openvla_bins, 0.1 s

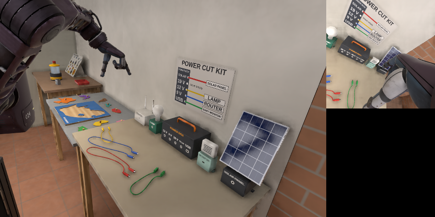R -175 -131 695, -2 92 39, 93 -13 35, 61, tips 13 -11 103, 13 89 104, 5 37 62, -9 33 57, -18 32 50. Base. Camera 639, 8 -92 -37

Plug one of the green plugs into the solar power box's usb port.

136 124 135 130 122 114 192 128 128 128 128 128 128 128 128 128 128 128 128 128 128 128 128 128 128
